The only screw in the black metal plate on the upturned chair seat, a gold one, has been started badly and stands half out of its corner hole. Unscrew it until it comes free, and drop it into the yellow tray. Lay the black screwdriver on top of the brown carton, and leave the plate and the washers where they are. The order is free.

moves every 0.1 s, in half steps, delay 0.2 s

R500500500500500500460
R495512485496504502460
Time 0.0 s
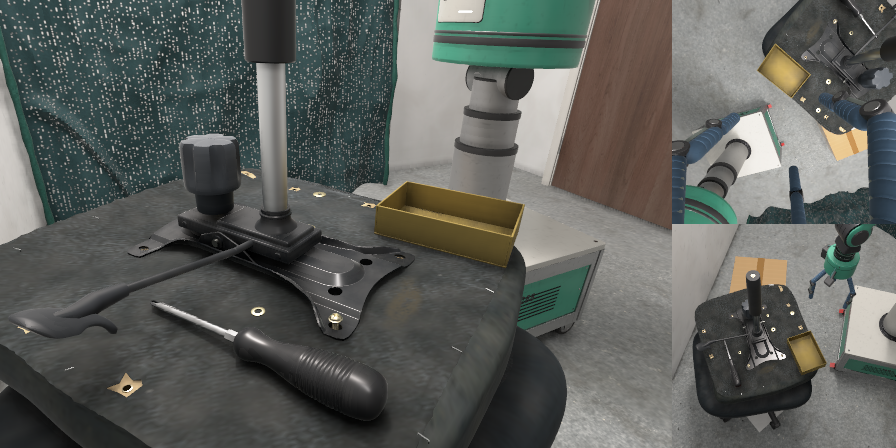C525 R539481402501600494439496421128e570300467

R487530459491508506460
R481544442482512510460
R479546438475516515460
R479542443467518515460
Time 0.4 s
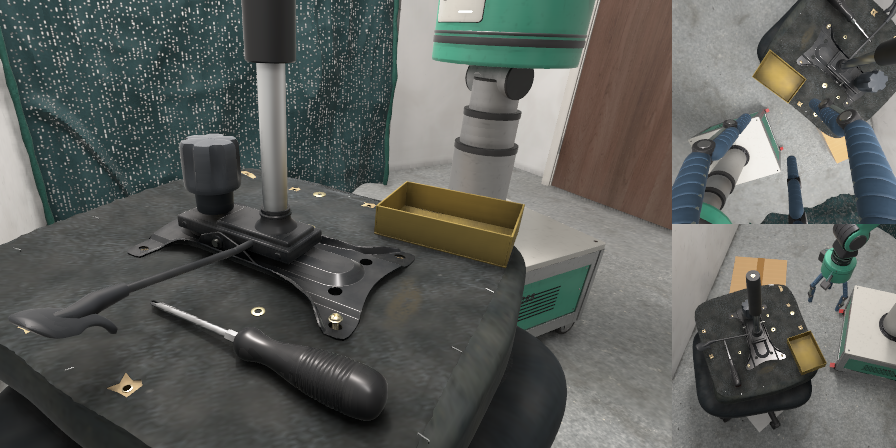C525 R537487395497599489435489424088e569303462

R481542442466518514460
R479544438467522508460
R480550429470526503477
R477560423479530497500
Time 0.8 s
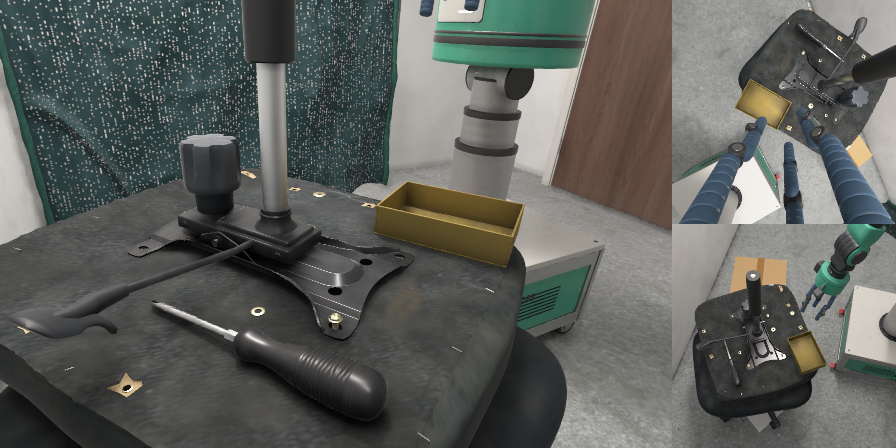C525 R532496383485594469428469439048e567311455

R475564417486532489500
R473564416489534487500
R475564417492536486500
R477564418493536484500
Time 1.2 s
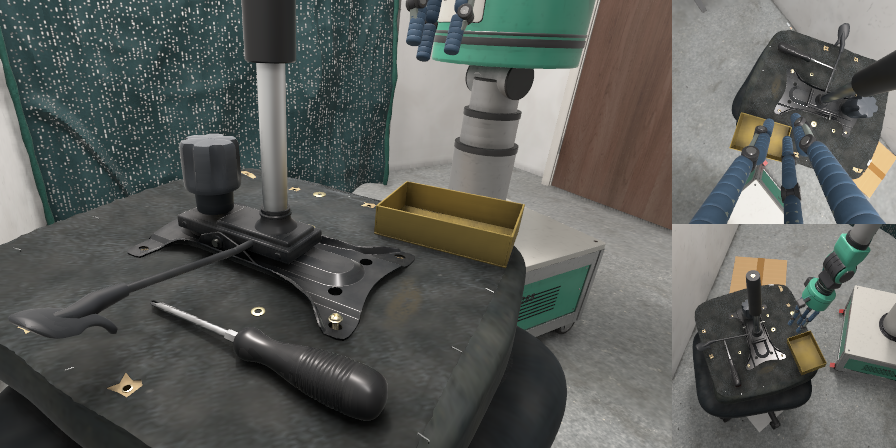C525 R528507369483591463416467457031e563321445

R477562418493536484500e478572435
R478562417493536484500e480574436
R479562415495534485500
R482562421502530485500
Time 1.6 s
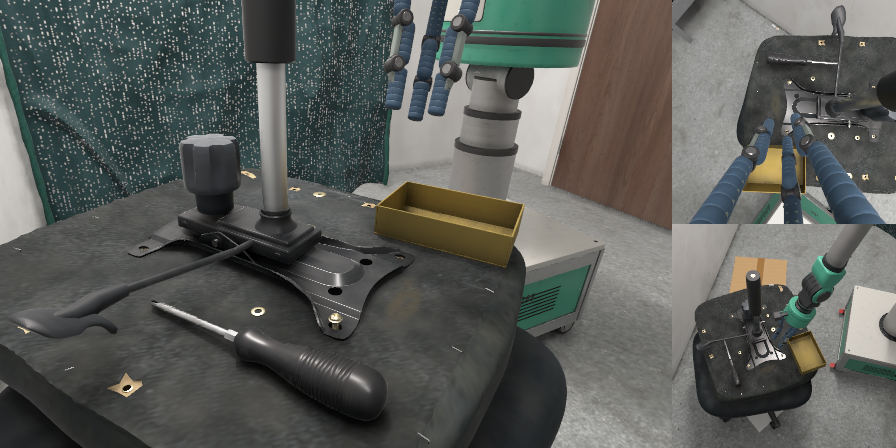C525 R522522350484592464404477485031e557340428

R484552430512528484500
R487548441522524483500
R483544450526520483500
R473538463526520483500
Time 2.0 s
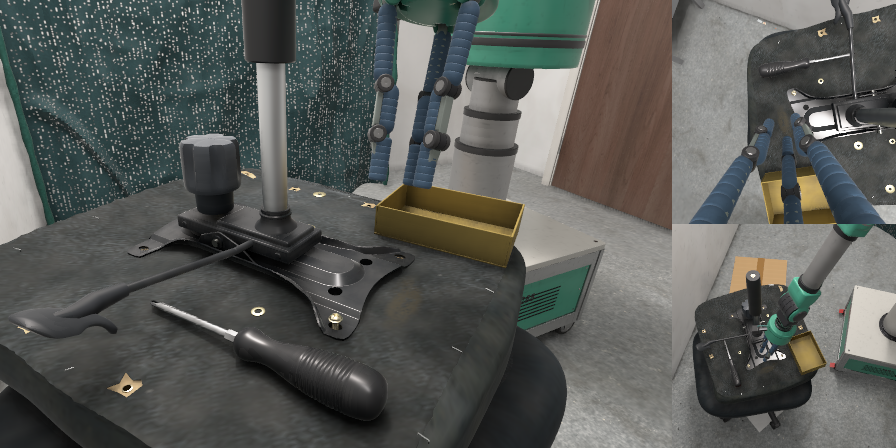C525 R518534335489596475401489503031e553354416

R459536475528520484500
R453538485524520487500
R453544488517520491500
R465546488510514495500
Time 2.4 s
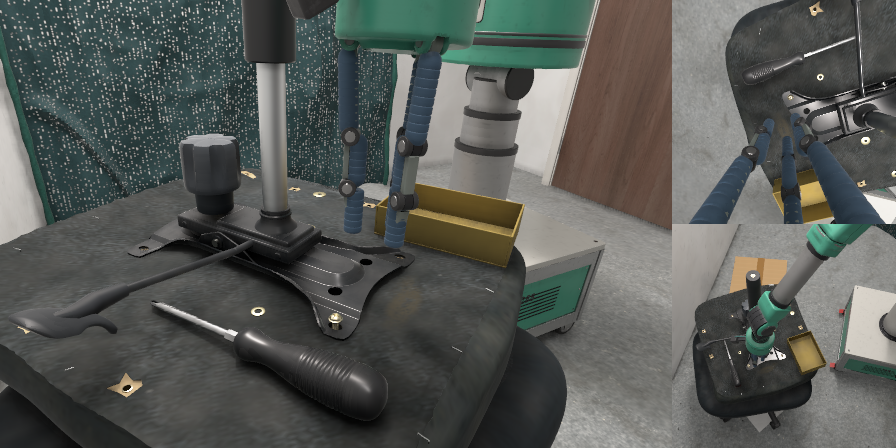C525 R511542329498600495401499516031e547371408

R476538486
R488524488
hold
R499502497
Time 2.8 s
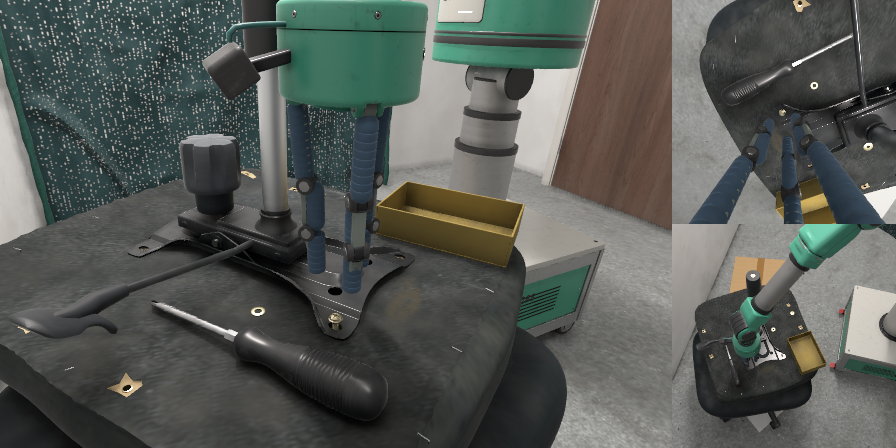C525 R506550327501600501403501523031e543383405

R500500500499500502500
hold
hold
R499512497
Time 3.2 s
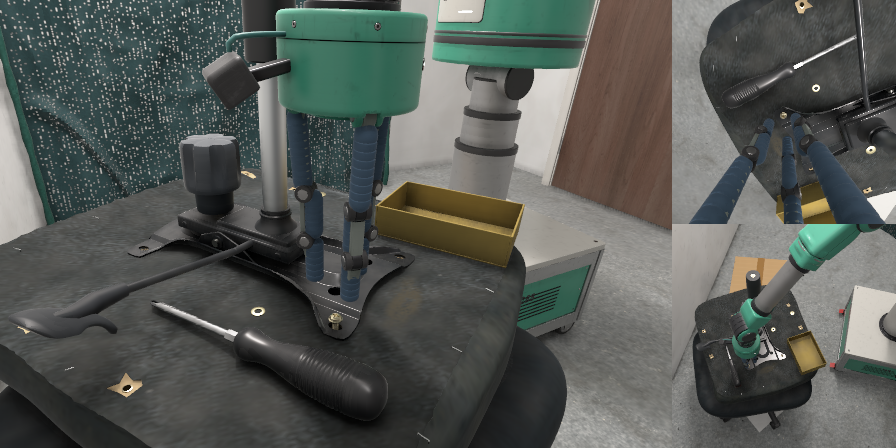C525 R505551326500600500403500523031e543383405

R496528495500500500488
R495540497
R495538497
R498528496
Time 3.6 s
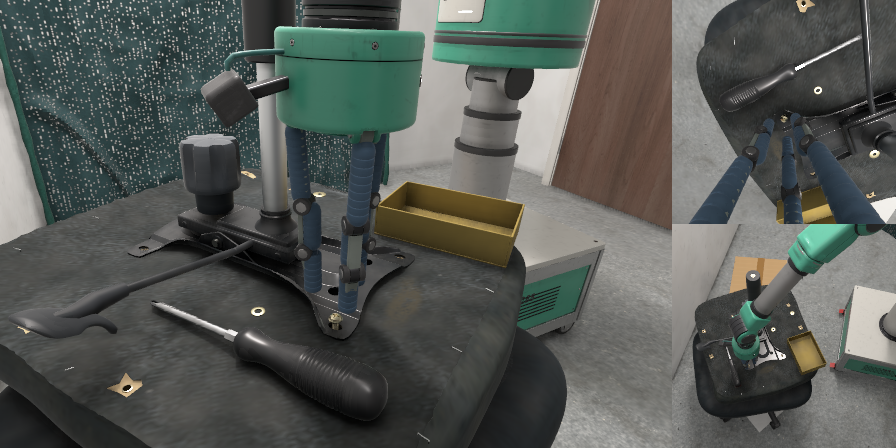C525 R505554326500600500403500523031e543385404

R500522500
R500512500
R500508500
hold
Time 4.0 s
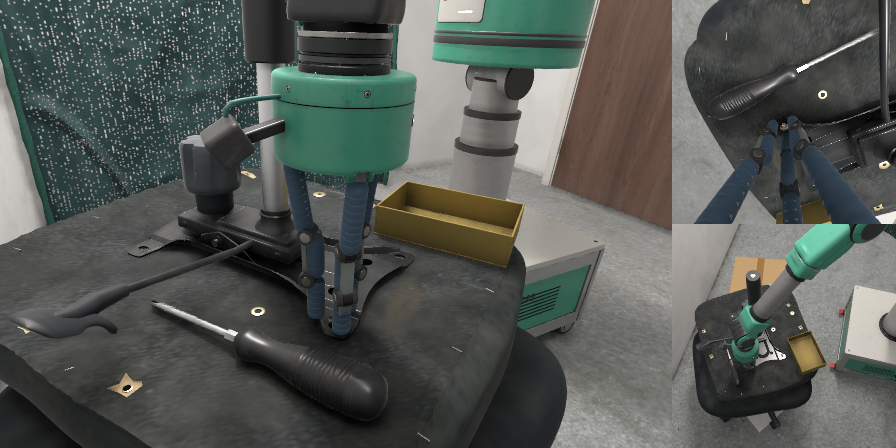C525 R504560325500600500403500523019e542392403

R502506501500500500481
hold
R502506501
hold
hold
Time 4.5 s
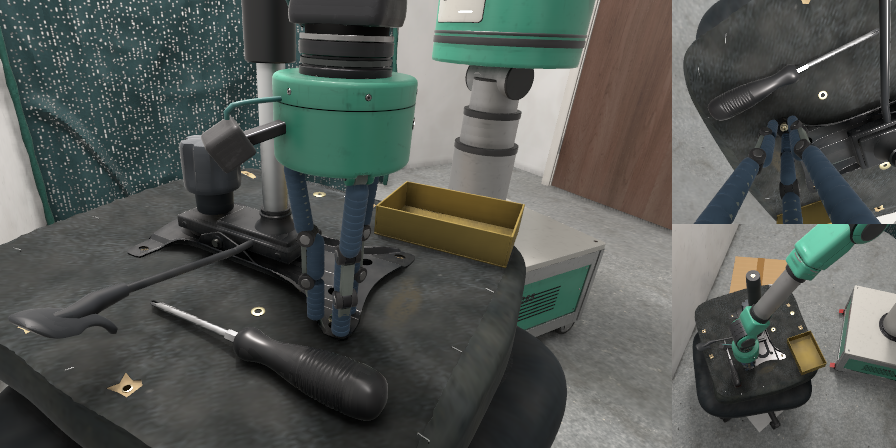C525 R504560325499600500403499523016e542392403

hold
hold
hold
hold
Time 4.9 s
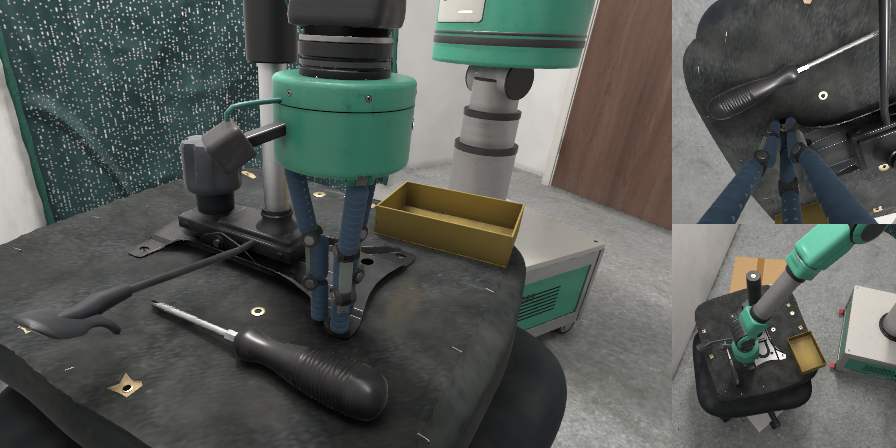C525 R504560325500600500402499521012e542392403

hold
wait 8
R500504500498462499500
R500504500498420499500
R500504500500398500500
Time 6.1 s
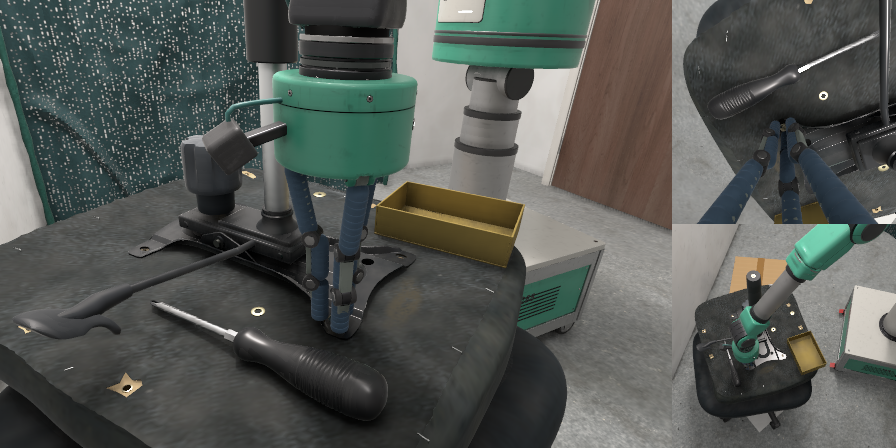C525 R504560325500600500401500512011e542392403

R500504500500394500500
R500504500500394500500
R500504500500394500500
R500504500500394500500
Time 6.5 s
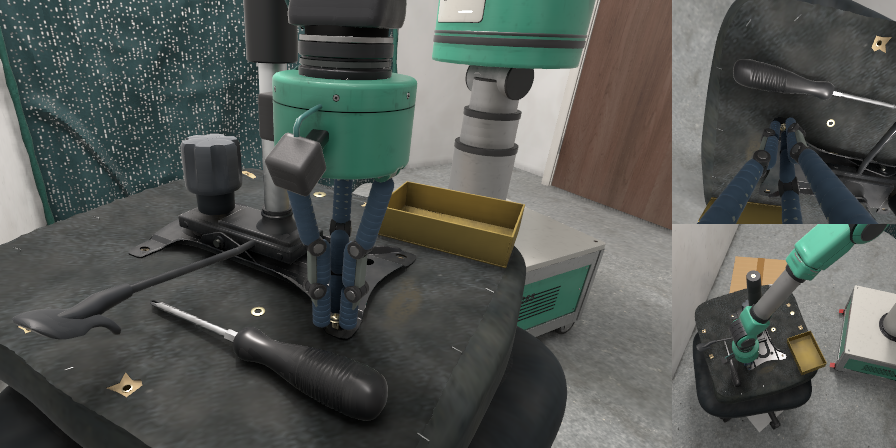C525 R505560325500600500413500450011e542392403

R500504500498394499500
R500504500498394499500
R500504500498392499500
R500504500498392499500
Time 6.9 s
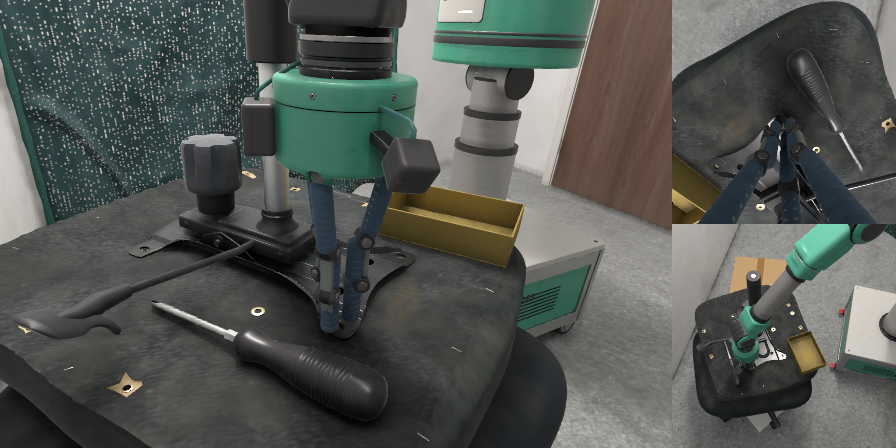C525 R505560325499600501480501402011e542392403

R500504500498394499500
R500502500498394499500
R500502500500394500500
R500502500500394500500
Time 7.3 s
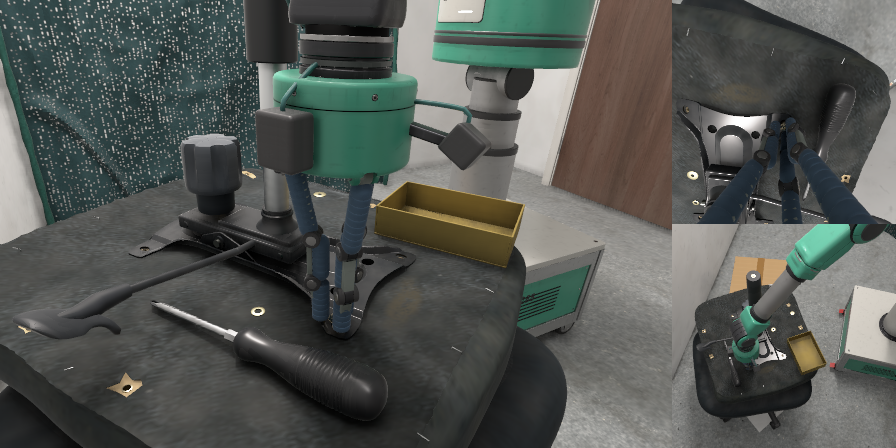C525 R505560325500600500553500415011e542392403

R500502500500394500500
R500502500500394500500
R500502500500394500500
R500502500500394500500
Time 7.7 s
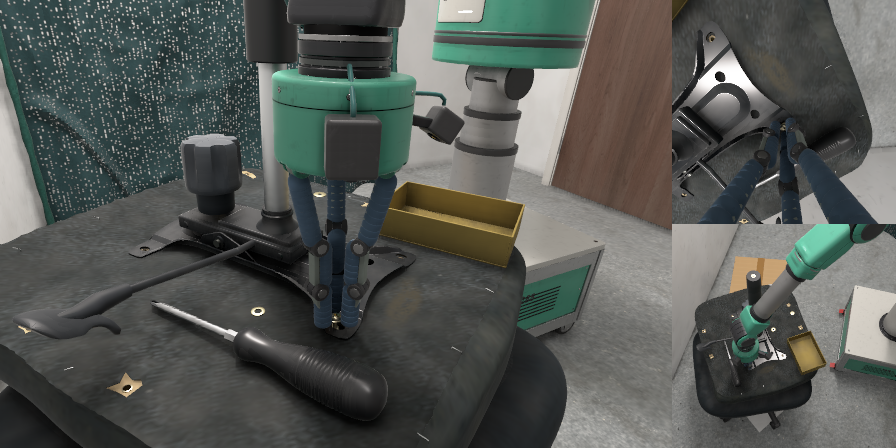C525 R505560325500600500597500475011e542392403

R500502500500394500500
R500502500500394500500
R500502500500394500500
R500502500500394500500
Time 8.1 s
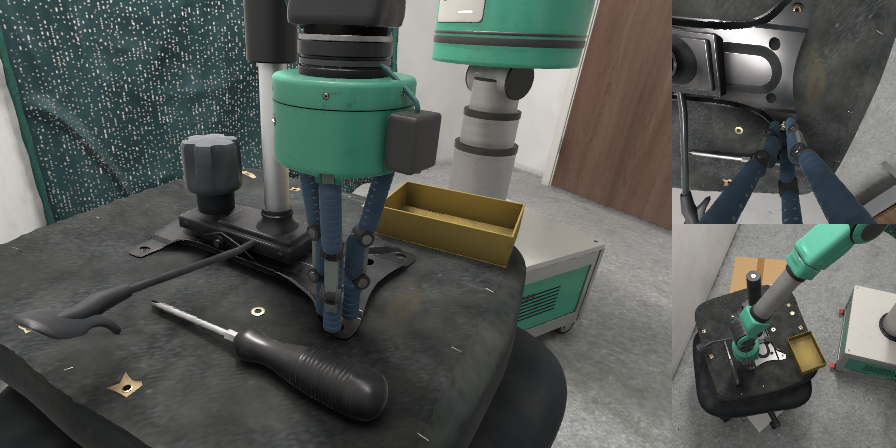C525 R505560326500600500588500548011e542392403

R500502500500394500500
R500502500500394500500
R500502500499394502500
R500502500499394502500
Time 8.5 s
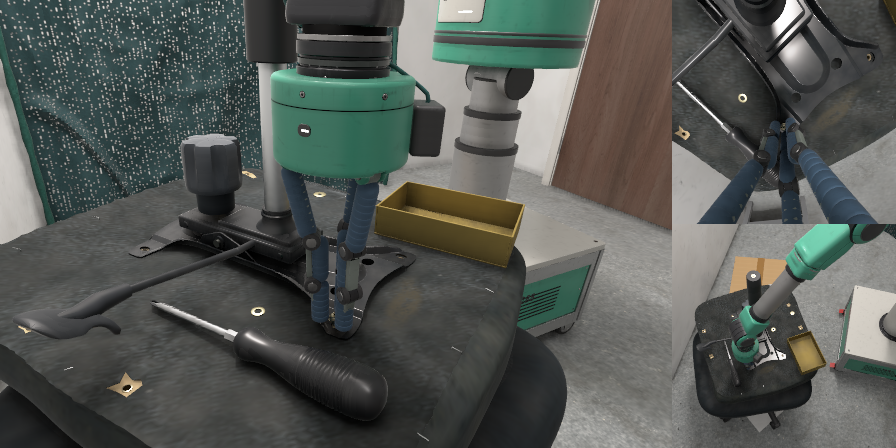C525 R505560325500600500530499595011e542392403

R500502500500394500500
R500502500500396500515
R500502500500396500508
R500502500499406502500
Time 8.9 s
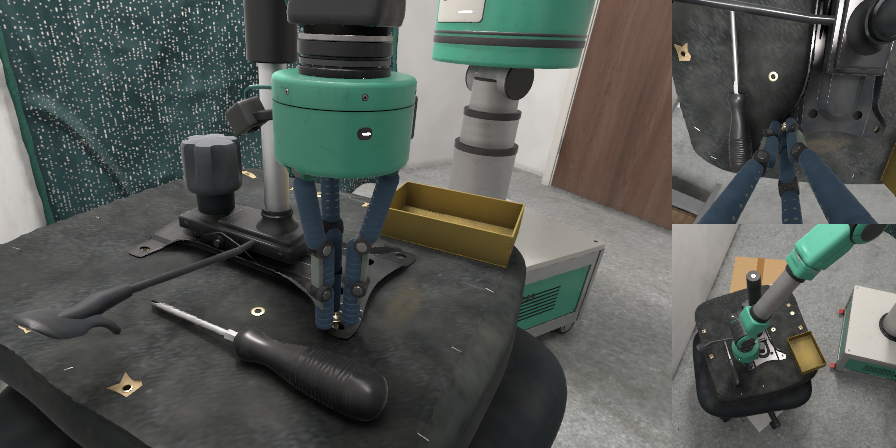C525 R504560325500600501457500590011e542392403

R500502500500444500500
R500502500498480499500
hold
hold
